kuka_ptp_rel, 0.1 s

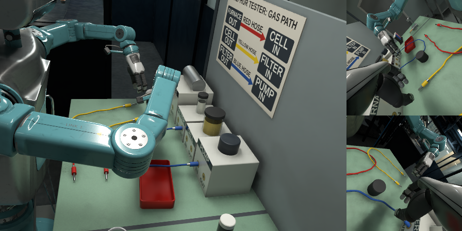R joints 94 19 -74 91 94 -65 -33, 513 41 130, 15 5 -99, -14 99 3, 28, tips 15 25 125, 21 68 126, 4 68 126. L joints 82 75 -64 116 104 -60 -37, 480 266 128, 15 -1 -99, -32 94 -6, 29, tips 15 -25 124, 21 -68 126, 4 -69 125. Torso joints 205. Base. Camera 325 -806 656, 25 82 -51, 97 -22 11

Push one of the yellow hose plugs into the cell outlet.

R: PTP_REL {A1 0.27, A2 -3.31, A3 -1.07, A4 -2.08, A5 0.26, A6 0.89, A7 -0.67}
R: GRIP(27.1)
L: PTP_REL {A1 -1.07, A2 3.32, A3 -0.04, A4 0.97, A5 1.06, A6 1.51, A7 -0.97}
L: GRIP(28.8)
SET_torso({t1 0.8})
